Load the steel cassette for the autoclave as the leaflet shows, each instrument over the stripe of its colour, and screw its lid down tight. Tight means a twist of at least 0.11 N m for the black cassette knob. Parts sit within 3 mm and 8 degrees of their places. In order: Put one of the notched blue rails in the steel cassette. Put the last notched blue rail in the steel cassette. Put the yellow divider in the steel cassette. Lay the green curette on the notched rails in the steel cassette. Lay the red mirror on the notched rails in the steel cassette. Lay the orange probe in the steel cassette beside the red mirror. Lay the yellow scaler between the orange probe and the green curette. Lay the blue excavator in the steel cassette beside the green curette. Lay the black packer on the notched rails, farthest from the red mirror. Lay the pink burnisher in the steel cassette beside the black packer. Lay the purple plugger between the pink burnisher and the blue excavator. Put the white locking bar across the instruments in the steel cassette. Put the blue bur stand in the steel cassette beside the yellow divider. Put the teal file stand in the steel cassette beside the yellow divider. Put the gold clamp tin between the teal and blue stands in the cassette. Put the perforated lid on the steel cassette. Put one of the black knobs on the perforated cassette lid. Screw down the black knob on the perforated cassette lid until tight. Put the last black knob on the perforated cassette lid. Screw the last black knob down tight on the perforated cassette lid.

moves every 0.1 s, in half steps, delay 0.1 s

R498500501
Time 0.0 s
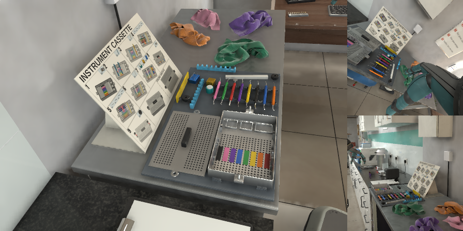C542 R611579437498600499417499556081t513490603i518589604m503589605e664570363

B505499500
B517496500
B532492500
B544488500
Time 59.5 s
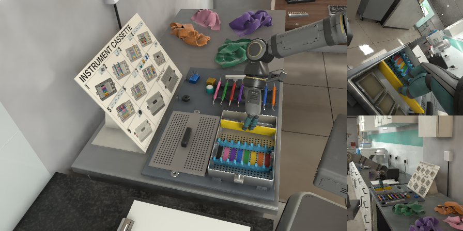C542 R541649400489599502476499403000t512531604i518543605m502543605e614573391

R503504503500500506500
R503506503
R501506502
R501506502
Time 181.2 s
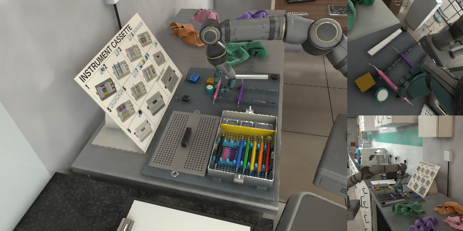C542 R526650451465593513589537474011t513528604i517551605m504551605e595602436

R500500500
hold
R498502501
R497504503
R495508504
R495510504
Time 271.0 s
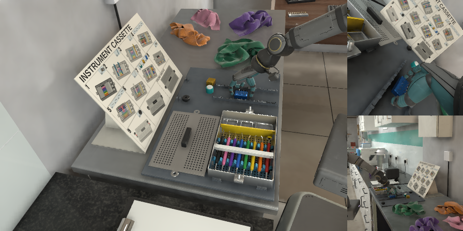C542 R544656448499600498404499529035t512506605i513572605m505536562e626570404

hold
Rt500501500i500499500
Rt500504500i500495500
hold
Rt500504500i500495500
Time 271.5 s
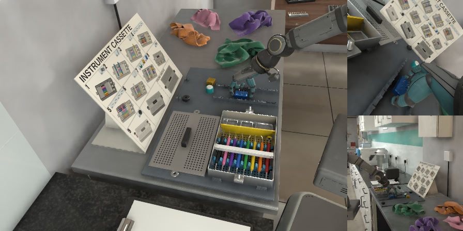C542 R544656448499600498404499529032t513508605i513569605m505536562e626570404

Rt500504500i500495500
Rt500504500i500495500
Rt500504500i500498500
Rt500502500i500497500
Rt500506499i501493499m500500498
Rt500509499i501490499m500500497
hold
Rt501511499i501489499m500500497
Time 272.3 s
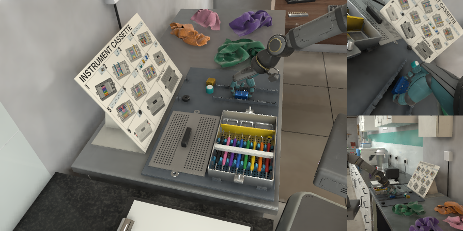C542 R544656448499600498404499529026t513512604i513565605m505536561e626570404

Rm500500497
Ri501490498
Rm500500497
hold
hold
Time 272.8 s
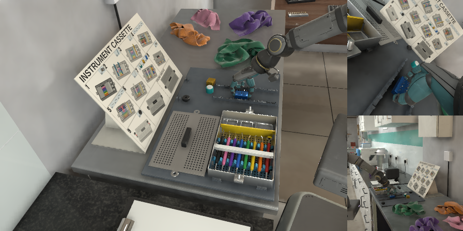C542 R544656448499600498404499529025t513512605i513564605m505537556e626570404

R498494501m500500498
R500488500
R500478500
R500468497499500498500m500501499
R501456489
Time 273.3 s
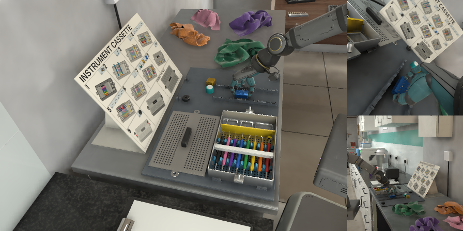C542 R544655448499600498404499529025t513512605i513564605m505537554e626570404

R503448479499500496500
R507446468498500494500
R511450457498500494500
R514464449498500494500
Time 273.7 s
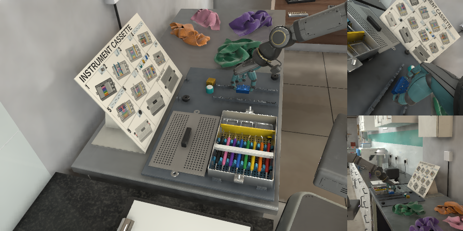C542 R545647445501600498404501529026t513512605i513564605m505537553e631569402

R518476440498500494500
R519486436498500494500
R518488435498500494500
R518492435498500494500
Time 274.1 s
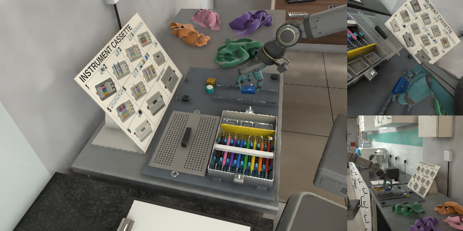C542 R547642435504600497405505529026t513512605i513564605m505537553e637568398

R517494433498498494500
R515496432498498494500
R515498432498500494500
R514500433498500494500
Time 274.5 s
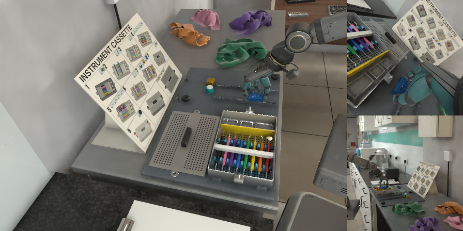C542 R550641423507600496405508529026t513512605i513564605m505537553e643569394

R513502431498500494500
R508508433498500494500
R505514438498500494500
R502524456
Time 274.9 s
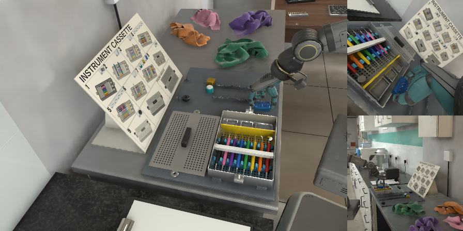C542 R553641411510599495405511529026t513512605i513564605m505537553e647569392

R501526476
R498520491
hold
hold
